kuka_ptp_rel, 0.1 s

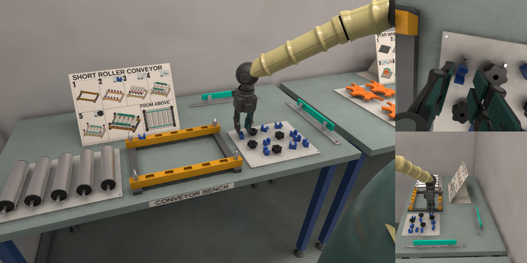R joints 122 32 37 95 -61 -57 -120, 800 -233 60, 0 0 -100, -32 -95 0, 30. Torso joints 606. Base. Camera 67 340 659, 74 -37 -56, -45 -89 -2

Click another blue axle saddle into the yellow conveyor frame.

PTP_REL {A1 -0.40, A2 -0.01, A3 -0.04, A4 -0.09, A5 -0.21, A6 0.32, A7 -0.50}
